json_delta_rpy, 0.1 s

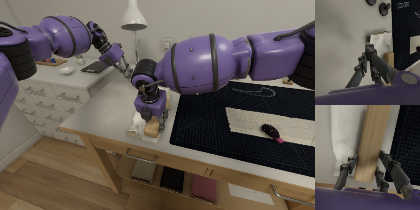R 560 133 38, 27 -1 -96, -4 -100 -1, 59. L 764 329 118, 18 -50 -84, 7 -85 52, 4. Camera 196 22 430, 75 21 -63, 26 -96 0

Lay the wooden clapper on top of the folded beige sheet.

{"right": {"position": {"x": 0.2, "y": -0.3, "z": 3.0}, "grip": 0.36}, "left": {"position": {"x": 0.1, "y": -0.1, "z": 0.0}, "grip": 0.05}}
